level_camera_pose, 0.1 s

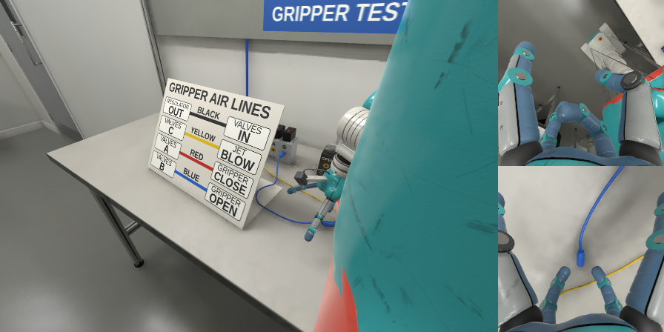R 177 367 319, -11 99 -1, 63 8 77, 111, tips 0 -95 109, 95 0 109, 0 29 123, -30 0 123. L -311 -194 57, 0 100 0, 54 0 84, 50, tips 0 32 123, 73 0 123, 0 -32 123, 17 0 79. Base. Head -57 35. Camera 410, 0 58 81, 100 0 0
R544592330489599499563508577111t500500500i500500500m500500500r500500500 L422452264500600500554500584050t500500500i500500500m500500500r500500500 B500500500 E500500

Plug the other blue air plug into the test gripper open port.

R544592330489599499564508576111t500499499i500500501m500500501 L422452264500600500554500584049
